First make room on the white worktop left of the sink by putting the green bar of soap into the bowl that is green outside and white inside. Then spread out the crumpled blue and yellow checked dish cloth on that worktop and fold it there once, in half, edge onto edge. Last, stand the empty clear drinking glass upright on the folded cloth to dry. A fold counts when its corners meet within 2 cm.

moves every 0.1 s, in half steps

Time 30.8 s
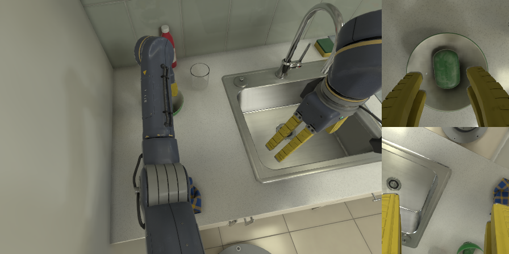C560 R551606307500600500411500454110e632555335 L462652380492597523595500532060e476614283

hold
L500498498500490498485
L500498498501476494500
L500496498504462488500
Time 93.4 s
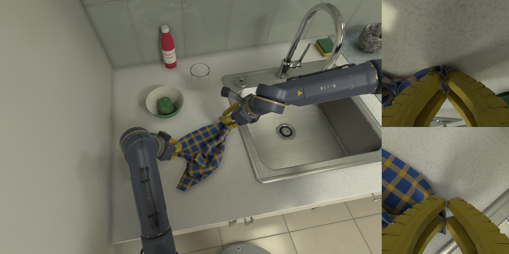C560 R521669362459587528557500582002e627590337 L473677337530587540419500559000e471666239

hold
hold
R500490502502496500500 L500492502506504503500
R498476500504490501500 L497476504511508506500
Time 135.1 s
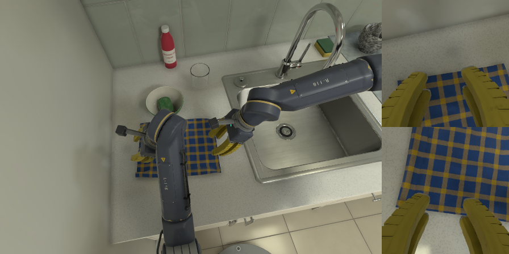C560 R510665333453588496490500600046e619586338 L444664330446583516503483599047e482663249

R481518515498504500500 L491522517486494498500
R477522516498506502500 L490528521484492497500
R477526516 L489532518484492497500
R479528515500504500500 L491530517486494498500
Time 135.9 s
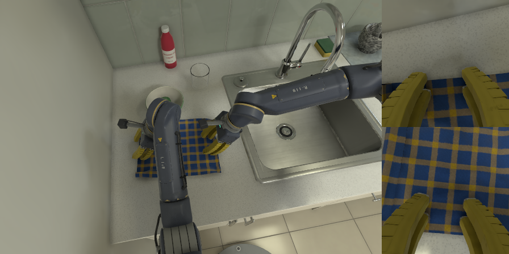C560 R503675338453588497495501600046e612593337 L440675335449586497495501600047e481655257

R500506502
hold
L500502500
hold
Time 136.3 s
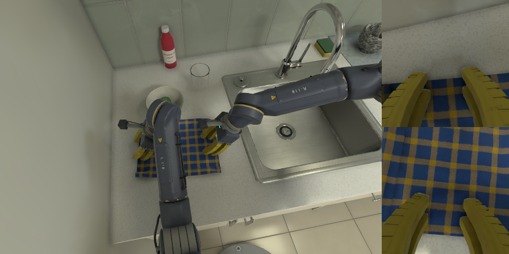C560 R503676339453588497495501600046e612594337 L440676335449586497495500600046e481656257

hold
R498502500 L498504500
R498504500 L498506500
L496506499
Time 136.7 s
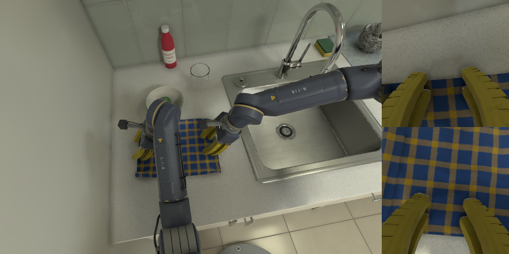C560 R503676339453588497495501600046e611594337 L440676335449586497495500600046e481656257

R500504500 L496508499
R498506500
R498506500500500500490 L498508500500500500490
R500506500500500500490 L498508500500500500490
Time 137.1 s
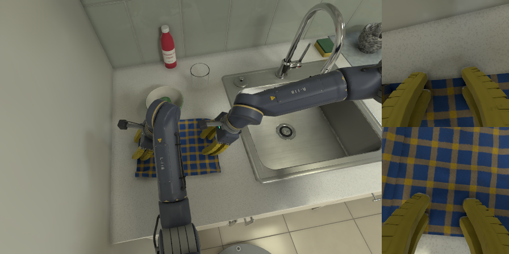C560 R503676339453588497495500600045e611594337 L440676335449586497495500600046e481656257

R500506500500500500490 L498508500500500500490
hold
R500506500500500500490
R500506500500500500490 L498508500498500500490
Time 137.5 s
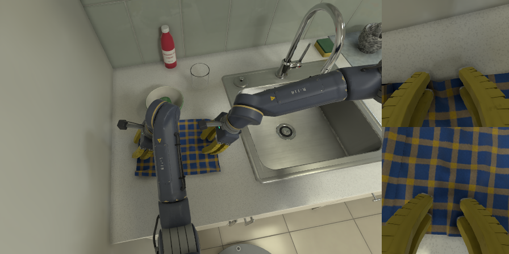C560 R503676339453588497495500600033e611594337 L440676335449586498495500600038e481656257

R500506500500500500490 L498508500498500500490
R500506500500500500490 L498508500500500500490
R500506500500500500490 L498510498
R500506500498500500490
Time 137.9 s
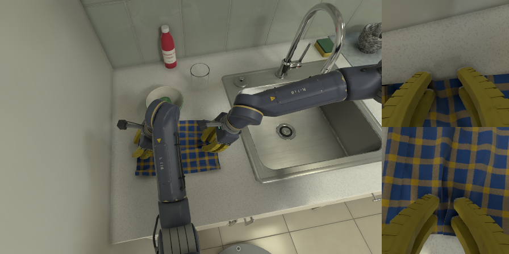C560 R503677338453588497494500600017e611594337 L440676335449586497495500600031e480656257

R500506500498500500491 L498510500500500502490
R500506500500500500493 L498510500500500502490
L500510500498500500490
L500510500498500500490
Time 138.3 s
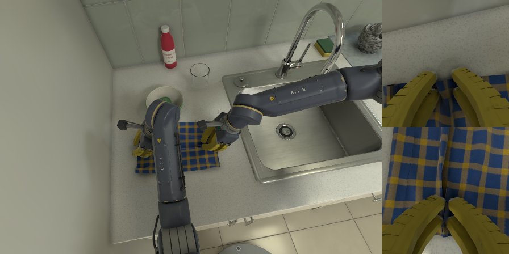C560 R503677338453588497494500600004e611594337 L439676335448586497495500600020e480655257

L500510500500500500492
R500506500 L498510498500500500493
L498510498500500500495
hold
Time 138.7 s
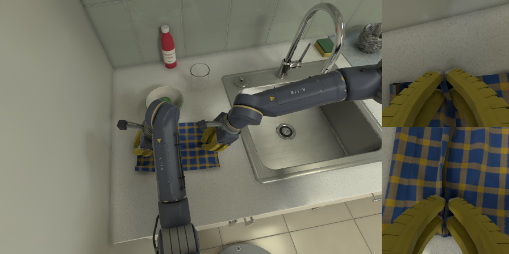C560 R503677338453588497494500600004e611594337 L439676335449586497495500600004e480656257

hold
hold
hold
R498508500 L498510500
hold
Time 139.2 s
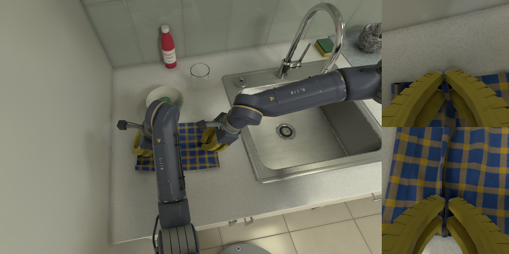C560 R502677338453588497494500600004e611594337 L439677335449586497495500600001e480656257

R500506500
hold
L500508500
hold
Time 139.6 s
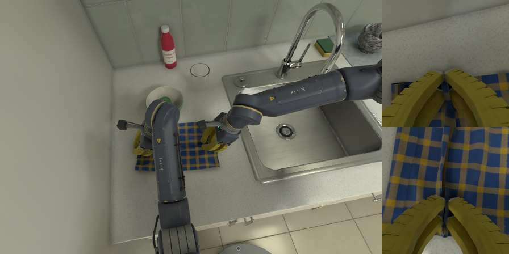C560 R502677338453588497494500600004e611594337 L439677335449586497495500600001e480656257

L498510500
hold
hold
L500508500
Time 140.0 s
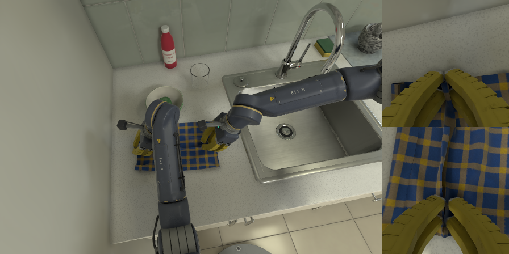C560 R502677338453588497494500600004e611594337 L439677335449586497495500600001e480656257

R500508500
hold
R500506500 L498510500
hold
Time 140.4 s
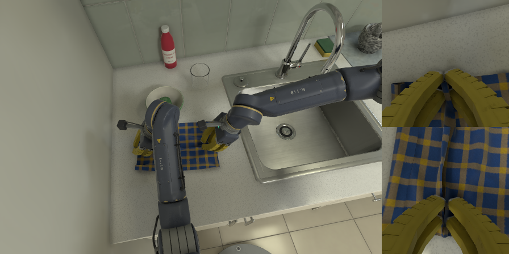C560 R502677338453588497494500600004e611594337 L439677335449586497495500600001e480656257

hold
hold
L500508500
hold
R500508500 L498510500
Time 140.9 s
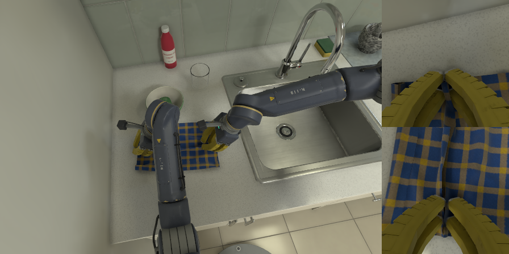C560 R502677338453588497494500600004e611594337 L439677335449586497495500600001e480656257

hold
R500506500
hold
L500508500
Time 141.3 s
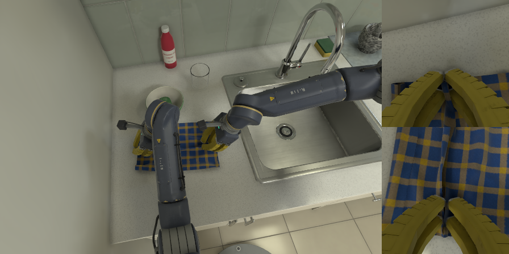C560 R502677338453588497494500600004e611594337 L439677335449586497495500600001e480656257

hold
L498510500
hold
hold
hold
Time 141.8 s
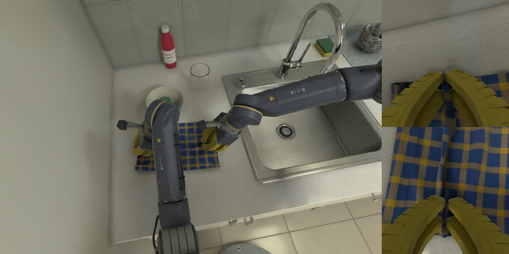C560 R502677338453588497494500600004e611594337 L439677335449586497495500600001e480656257

R500508500
hold
hold
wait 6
R500500500 L500502498502500502500
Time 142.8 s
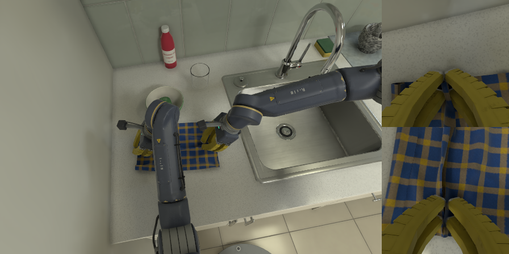C560 R502677338453588497494500600004e611594337 L439677335449586497495500600001e480656257

R500492502502502500500 L500494498506500501500
R500478502504500501500 L502480498512498502500
R500464500506500501500 L505464497516498503500
R502452502510500502500 L509452497522498502500
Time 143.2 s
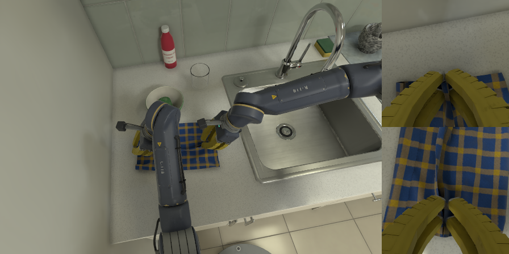C560 R502672339453588500495498600004e611591338 L440672335448585504494492600001e481658255

R504444503512498500500 L506444499528498501500
R505436505512498500500 L506438499530498501500
R507432505512498500495 L509434497532498503500
R511432506512498500500 L512434500532498503500
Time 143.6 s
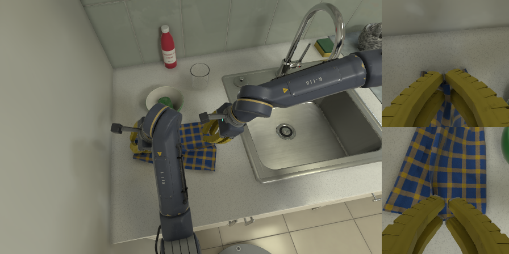C560 R504659340452588507494488599004e614581339 L442659335446581522493470595001e482661251

R507456505508498501500 L508458501520498501500
hold
hold
hold
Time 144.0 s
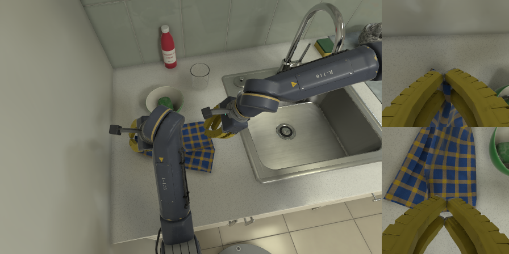C560 R504653340452587510493485599000e616578339 L443654335446579529493461592001e482661251

R500500500
hold
hold
hold
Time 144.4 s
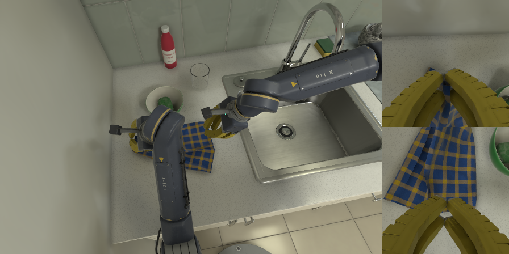C560 R504653340452587510493485599000e616578339 L443654335446579529493461592001e482661251

hold
hold
hold
R500500500500500500540
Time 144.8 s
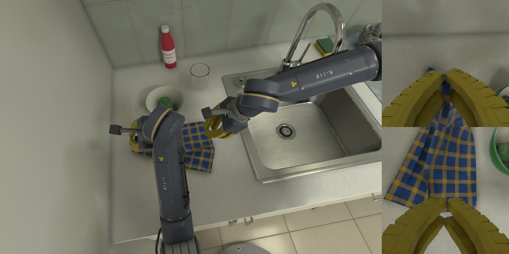C560 R504653340452587510493485599000e616578339 L443654335446579529493461592001e482661251

R498506498498500498540
R494512497496500497540
R489522494495500495540
R487528494493502495538
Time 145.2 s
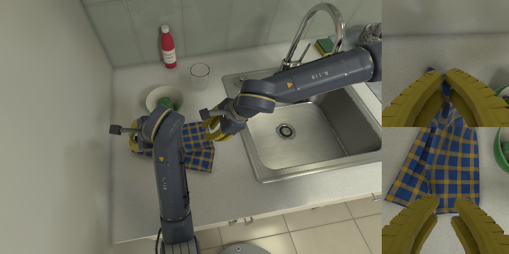C560 R504655340453588508493487599020e613579339 L443654335446579529493461592001e482661251

R487532494491502492500
R485532493491502492500
R483532491491502492500
R485534491491500492500
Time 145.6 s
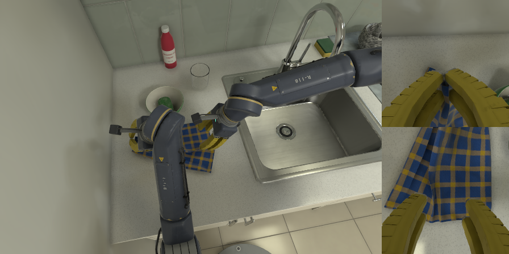C560 R500663338459591503494494600053e607583338 L443654335446579529493461592002e482661251

R489534494493500495500
R488532496493502495500
R492530497
R496530497498500498500
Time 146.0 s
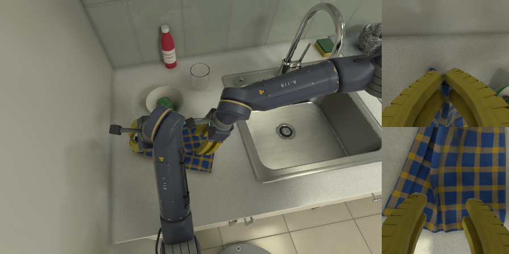C560 R498669337462593498494500600053e602587337 L443654335446579529493461592002e482661251

R500528498
R498526500
R500520500
R500514500
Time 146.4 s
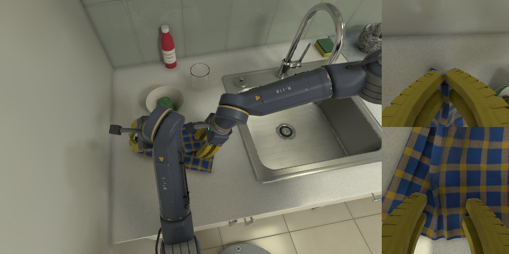C560 R498676337463593498494500600053e600591337 L443654335446579529493461592001e482661251

hold
hold
hold
hold
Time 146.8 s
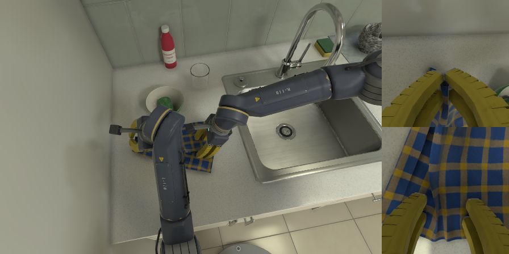C560 R498676337463593498494500600053e600591337 L443654335446579529493461592002e482661251

hold
hold
hold
hold
R500502500
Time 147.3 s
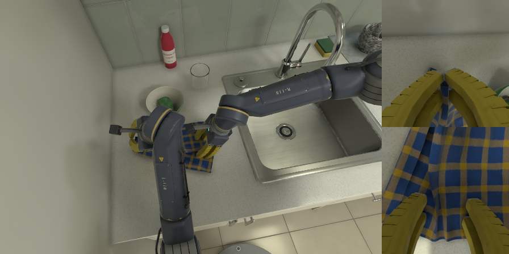C560 R498676337463593498494500600053e600591337 L443654335446579529493461592002e482661251

hold
R500502500
hold
R500504500500500500490
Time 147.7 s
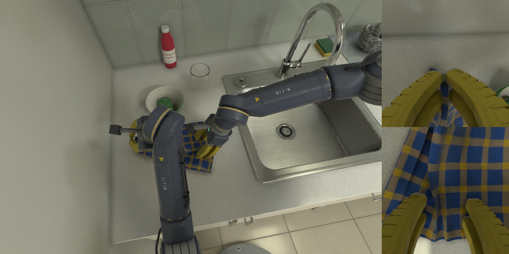C560 R498677337463593498494500600053e600591337 L443654335446579529493461592002e482661251

R498504500500500500490
R500504500500500500490
R500502500
hold
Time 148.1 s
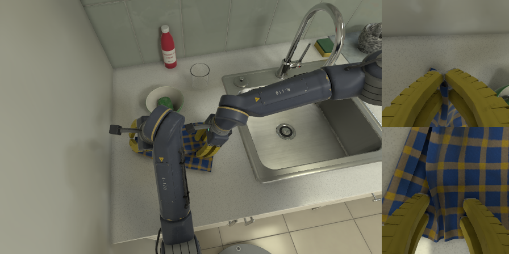C560 R498677337463593498494500600045e600591337 L443654335446579529493461592002e482661251

R500504500500500500490
R500504500500500500490
R500504500500500500490
R500502500
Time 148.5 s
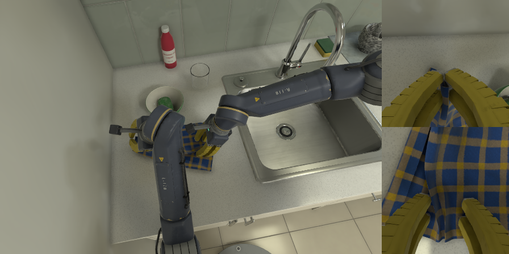C560 R497677337463593498494500600037e600591337 L443654335446579529493461592002e482661251

R500502500500500500490
R500502500500500500490
R500504500500500500490
R500504500500500500490
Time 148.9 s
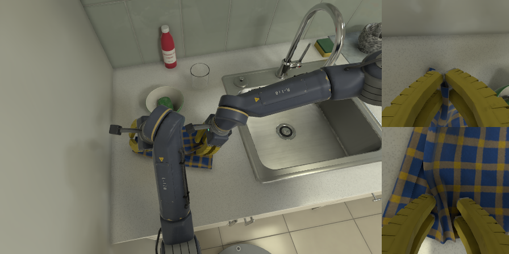C560 R497677337463593498494500600028e600592337 L443654335446579529493461592002e482661251

R500502500500500500490
R500502500500500500490
R500502500500500500490
R500502500500500500490
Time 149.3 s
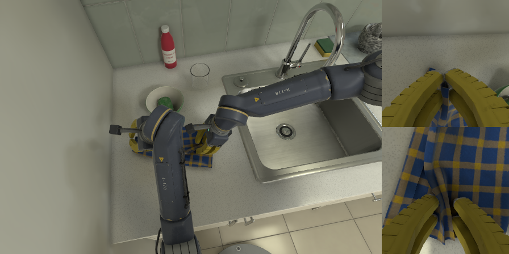C560 R497677337463593498494500600019e600592337 L443654335446579529493461592002e482661251

R500502500500500500490
R498502500500500502490
R500502500500500502490
R500502500
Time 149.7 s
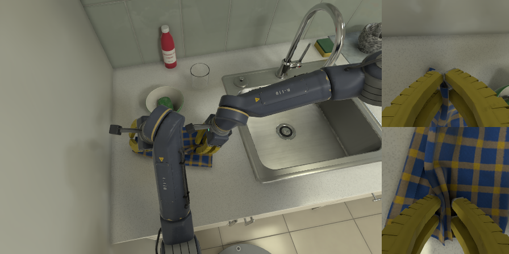C560 R497677337462593498494500600014e600592337 L443654335446579529493461592002e482661251

R500502500500500500493
R500502500500500500495
R500502500500500500495
R498502500500500500495
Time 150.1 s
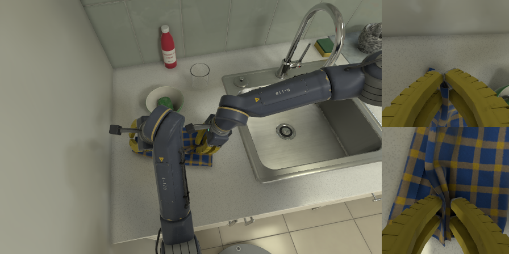C560 R497677337462593498494500600009e600592337 L443654335446579529493461592002e482661251

hold
R500504500
hold
hold
hold
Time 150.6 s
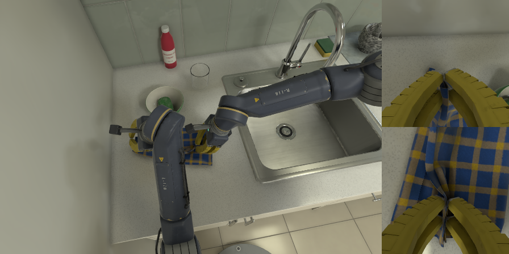C560 R497677337462593498494500600003e600592337 L443654335446579529493461592002e482661251

hold
hold
R500504500
hold
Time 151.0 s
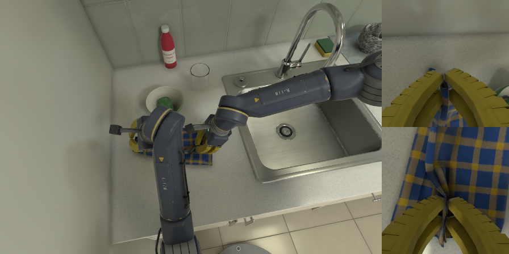C560 R497677337462593498494500600003e600592337 L443654335446579529493461592002e482661251

hold
hold
hold
hold
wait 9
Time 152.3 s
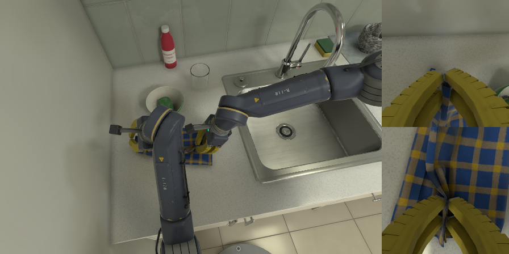C560 R497677337462593498494500600003e600592337 L443654335446579529493461592002e482661251

hold
hold
hold
hold
hold
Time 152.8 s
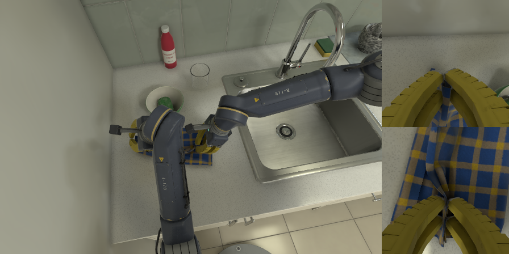C560 R497677337462593498494500600003e600592337 L443654335446579529493461592002e482661251

hold
hold
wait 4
R500498502
R500492502 L500498500
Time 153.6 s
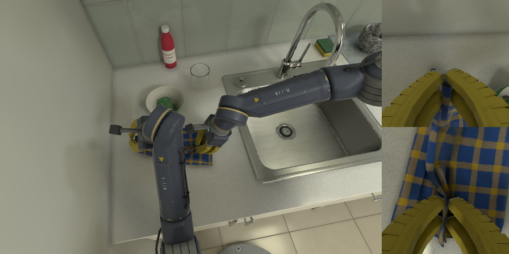C560 R497677337463593498494500600003e600592337 L443654335446579529493461592002e482661251

R502482502502500500500
R504472503 L500496500502502500500
R504466503502500500500 L500494500
R506462503504500501500 L502492500502500498500
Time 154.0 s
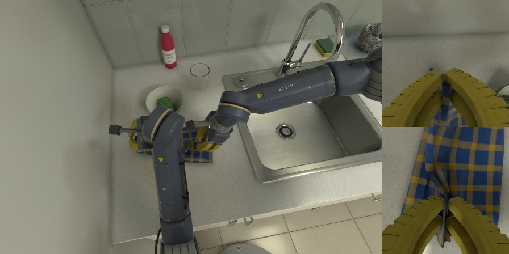C560 R498673337462593499494499600003e601588337 L443653335446579530493461592002e481661251

R509456506506498499500 L504488501506500499500
R513450508506498499500 L504484499508500501500
R516448511506498501500 L504480499508498501500
R518444511508498501500 L508476501510498500500
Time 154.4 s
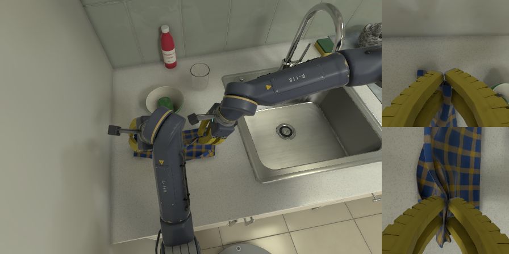C560 R500663339462593503493494600003e605581338 L443650334446577533493457590002e482661251

R518442511508498499500 L510472502512498500500
R516442513508496499500 L510468500512496502500
R518444515510494502500 L514460502512496502500
R519444517512494502500 L516454503514494502500
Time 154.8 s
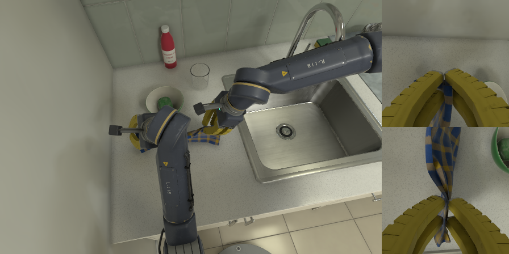C560 R504651341461592508491488599003e611571339 L446644335444574538492449586002e484661252

R519442517510496500500 L516452503516494503500
R517442517510496500500 L517454505514494502500
R516446515510494500500 L515454505514494500500
R516452513510494502500 L516458503514496502500
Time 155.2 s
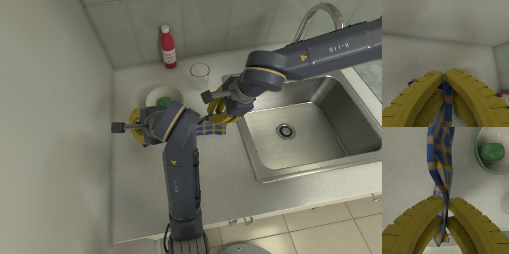C560 R508637346460591515486478597003e616563338 L450632336441568544488439578002e487659255

R512460510508496501500 L512466502510496502500
R509472508 L508476501506496501500
R503486505502500500500 L504488503504498501500
hold
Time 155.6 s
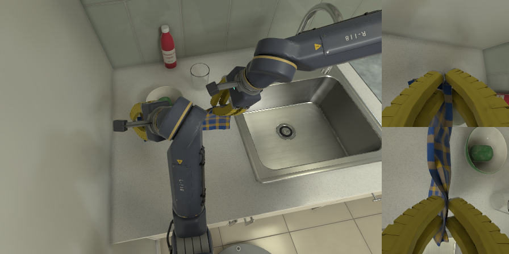C560 R510630347459590517485474595003e619559337 L452627336440565547487434574002e489658257

L500500500
hold
R500500500
hold
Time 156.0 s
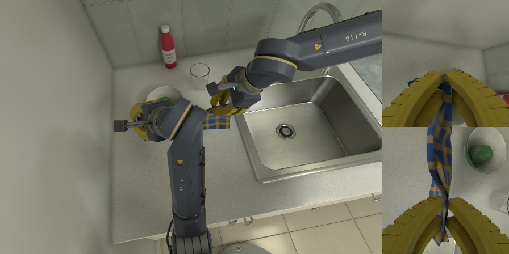C560 R510630347459589518485474595003e619559337 L452627336440564547487434574002e489658257

hold
hold
hold
hold
hold
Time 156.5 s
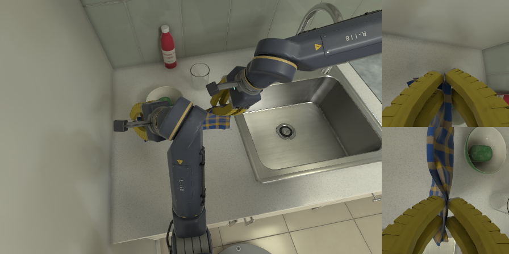C560 R510630347459589518485474595003e619559337 L452627336440564547487434574002e489658257

hold
hold
hold
hold
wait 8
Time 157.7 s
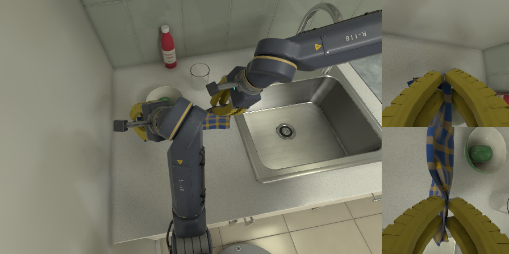C560 R510630347459589518485474595003e619559337 L452627336440564547487434574002e489658257

hold
hold
hold
hold
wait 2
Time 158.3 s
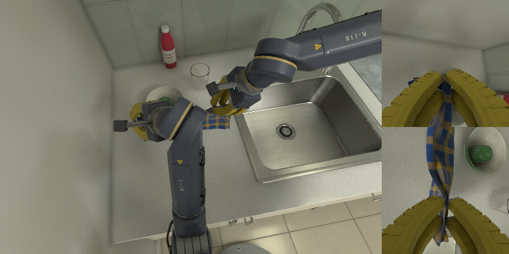C560 R510630347459589518485474595003e619559337 L452627336440565547487434574002e489658257

hold
hold
hold
hold
